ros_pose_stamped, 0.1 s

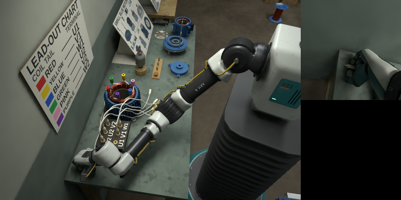R 462 -595 -3, 16 -4 -99, -6 -100 3, 12, tips 17 27 107, 18 65 108, 6 44 74, -10 40 66, -22 39 60. Base. Camera 686 -185 911, -58 -28 -77, -43 90 0
pose: {position: {x: 0.4616, y: -0.5946, z: -0.0034}, orientation: {x: 0.996, y: -0.027, z: 0.080, w: 0.020}}
gripper: {position: 0.0120}
thumb: {thumb_x: 0.0174, thumb_y: 0.0273, thumb_z: 0.1066}
index: {index_x: 0.0177, index_y: 0.0648, index_z: 0.1082}
middle: {middle_x: 0.0064, middle_y: 0.0438, middle_z: 0.0745}
ring: {ring_x: -0.0101, ring_y: 0.0403, ring_z: 0.0660}
little: {little_x: -0.0215, little_y: 0.0393, little_z: 0.0595}
base: {forward: 0.0000, left: 0.0000, turn_left: 0.000}

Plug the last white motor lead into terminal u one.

pose: {position: {x: 0.4610, y: -0.5950, z: -0.0056}, orientation: {x: 0.996, y: -0.028, z: 0.080, w: 0.020}}
gripper: {position: 0.0064}
thumb: {thumb_x: 0.0175, thumb_y: 0.0307, thumb_z: 0.1067}
index: {index_x: 0.0177, index_y: 0.0595, index_z: 0.1082}
middle: {middle_x: 0.0064, middle_y: 0.0439, middle_z: 0.0738}
ring: {ring_x: -0.0101, ring_y: 0.0404, ring_z: 0.0658}
little: {little_x: -0.0214, little_y: 0.0394, little_z: 0.0596}
base: {forward: 0.0000, left: -0.0001, turn_left: 0.000}
